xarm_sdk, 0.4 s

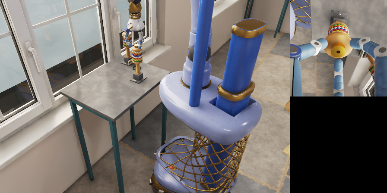R 390 128 1028, 0 0 -100, 99 -12 0, 46, tips 0 -31 146, 27 16 147, -26 15 147. Base. Camera -609 891 1609, 62 -51 -60, -64 -76 -2
arm.set_servo_cartesian([389.8, 127.9, 1028.1, 179.9, 0.1, 83.1])
arm.set_gripper_position(272)
arm.move_thumb(0.0, -30.9, 146.2)
arm.move_index(26.8, 15.5, 146.6)
arm.move_middle(-26.4, 15.3, 146.5)
base.move(0.0, 0.0, 0.0)

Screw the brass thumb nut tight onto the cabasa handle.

arm.set_servo_cartesian([389.2, 126.0, 1055.2, 179.9, 0.1, 83.0])
arm.set_gripper_position(321)
arm.move_thumb(0.0, -35.6, 146.3)
arm.move_index(31.0, 18.1, 146.6)
arm.move_middle(-30.9, 17.2, 146.5)
base.move(0.0, 0.1, 0.0)
